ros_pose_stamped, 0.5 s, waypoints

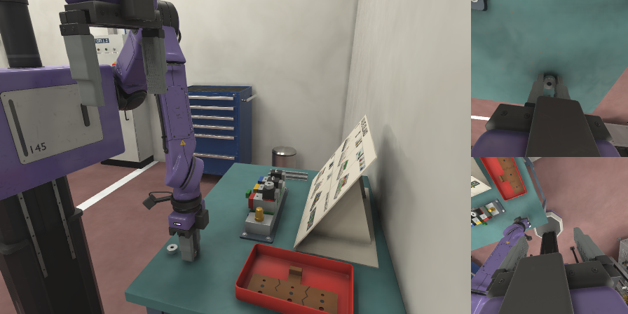R 478 -105 424, 0 0 -100, 0 -100 0, 94. L 407 76 17, 0 0 -100, 18 -98 0, 25. Base. Camera 773 -366 468, -44 82 -35, 88 47 -2
right_pose: {position: {x: 0.4781, y: -0.1052, z: 0.4244}, orientation: {x: -1.000, y: 0.001, z: 0.000, w: 0.000}}
right_gripper: {position: 0.0940}
left_pose: {position: {x: 0.4072, y: 0.0762, z: 0.0165}, orientation: {x: 0.996, y: 0.091, z: 0.000, w: 0.000}}
left_gripper: {position: 0.0247}
base: {forward: 0.0000, left: 0.0000, turn_left: 0.000}

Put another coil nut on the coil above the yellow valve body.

left_pose: {position: {x: 0.4069, y: 0.0768, z: 0.0504}, orientation: {x: 0.995, y: 0.099, z: 0.001, w: 0.000}}
left_gripper: {position: 0.0180}
base: {forward: 0.0002, left: -0.0001, turn_left: 0.000}
